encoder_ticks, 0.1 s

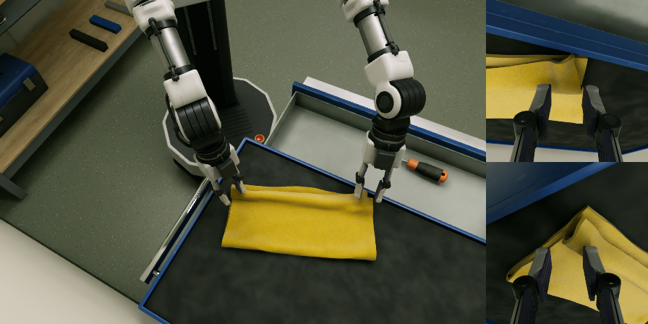R joints 120 -15 63 17 -39 -19, 742 -82 1008, 28 13 -95, -37 93 2, 30. L joints 107 0 37 19 -47 -40, 834 200 1012, 40 -23 -89, 50 87 -1, 30. Torso joints 700. Camera 1087 -117 1766, -47 9 -88, 28 96 -5
3413,1882,2764,2242,1602,1829,30,3264,2049,2474,2261,1518,1592,30,700

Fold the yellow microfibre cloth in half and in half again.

3426,1883,2759,2240,1583,1833,30,3273,2049,2466,2256,1501,1601,30,700
